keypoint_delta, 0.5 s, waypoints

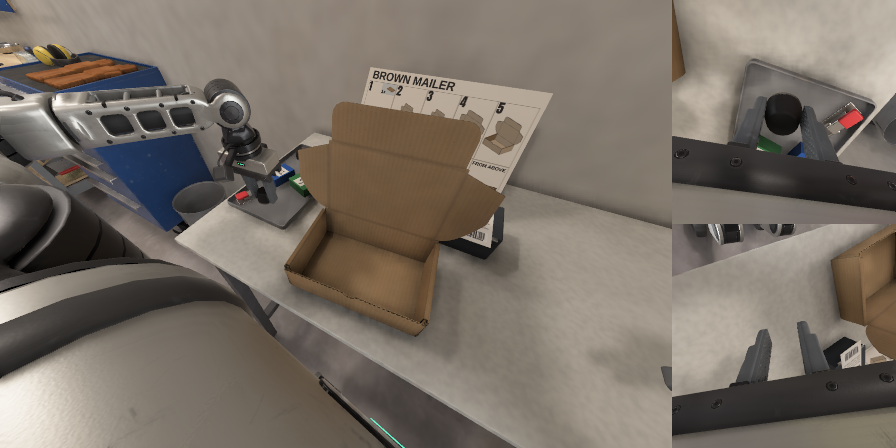R 352 272 23, -41 87 27, -73 -49 47, 30. L -171 349 409, 4 100 8, -92 0 39, 38. Base. Head 36 48. Camera 1283, 0 74 67, 100 0 0

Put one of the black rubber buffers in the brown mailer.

R500500500 L537476424509499494492499502 B500500500 E501500
